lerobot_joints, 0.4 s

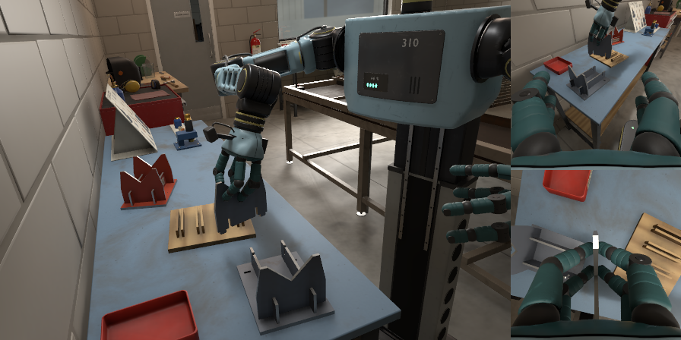R joints 78 36 -82 109 -121 88 -17, 510 -93 167, 39 -1 -92, -2 -100 0, 0, tips 18 -7 130, 19 7 130, -19 7 130, -19 -7 130. L joints -31 41 37 122 123 -76 20, 366 266 234, 36 -90 -25, -93 -37 -2, 112, tips 19 66 131, 19 -66 131, -19 -66 131, -19 66 131. Torso joints 770. Base. Camera 821 435 477, -53 -75 -39, -79 60 -8
{"right_j1.pos": 77.8, "right_j2.pos": 35.5, "right_j3.pos": -81.5, "right_j4.pos": 109.3, "right_j5.pos": -121.0, "right_j6.pos": 88.1, "right_j7.pos": -16.8, "right_grip.pos": 0, "right_thumb_x.pos": 18.3, "right_thumb_y.pos": -7.3, "right_thumb_z.pos": 129.5, "right_index_x.pos": 18.6, "right_index_y.pos": 7.0, "right_index_z.pos": 130.1, "right_middle_x.pos": -18.6, "right_middle_y.pos": 7.1, "right_middle_z.pos": 130.5, "right_ring_x.pos": -18.6, "right_ring_y.pos": -7.2, "right_ring_z.pos": 130.2, "left_j1.pos": -31.0, "left_j2.pos": 40.9, "left_j3.pos": 37.3, "left_j4.pos": 122.1, "left_j5.pos": 122.7, "left_j6.pos": -76.1, "left_j7.pos": 20.3, "left_grip.pos": 100, "left_thumb_x.pos": 18.6, "left_thumb_y.pos": 66.1, "left_thumb_z.pos": 131.0, "left_index_x.pos": 18.6, "left_index_y.pos": -66.2, "left_index_z.pos": 131.0, "left_middle_x.pos": -18.6, "left_middle_y.pos": -66.2, "left_middle_z.pos": 131.0, "left_ring_x.pos": -18.6, "left_ring_y.pos": 66.2, "left_ring_z.pos": 131.0, "t1.pos": 769.6, "forward.pos": 0.0, "left.pos": 0.0, "turn_left.pos": 0.0}

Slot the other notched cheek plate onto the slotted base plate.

{"right_j1.pos": 77.3, "right_j2.pos": 20.3, "right_j3.pos": -83.0, "right_j4.pos": 101.5, "right_j5.pos": -124.4, "right_j6.pos": 98.1, "right_j7.pos": 6.6, "right_grip.pos": 0, "right_thumb_x.pos": 18.3, "right_thumb_y.pos": 16.0, "right_thumb_z.pos": 114.9, "right_index_x.pos": 18.6, "right_index_y.pos": -28.9, "right_index_z.pos": 102.1, "right_middle_x.pos": -18.6, "right_middle_y.pos": -29.6, "right_middle_z.pos": 101.6, "right_ring_x.pos": -18.6, "right_ring_y.pos": 28.6, "right_ring_z.pos": 103.2, "left_j1.pos": -31.1, "left_j2.pos": 40.9, "left_j3.pos": 37.4, "left_j4.pos": 122.2, "left_j5.pos": 122.7, "left_j6.pos": -76.1, "left_j7.pos": 20.2, "left_grip.pos": 100, "left_thumb_x.pos": 18.6, "left_thumb_y.pos": 66.1, "left_thumb_z.pos": 131.0, "left_index_x.pos": 18.6, "left_index_y.pos": -66.2, "left_index_z.pos": 131.0, "left_middle_x.pos": -18.6, "left_middle_y.pos": -66.2, "left_middle_z.pos": 131.0, "left_ring_x.pos": -18.6, "left_ring_y.pos": 66.2, "left_ring_z.pos": 131.0, "t1.pos": 769.7, "forward.pos": 0.0, "left.pos": 0.0, "turn_left.pos": 0.0}
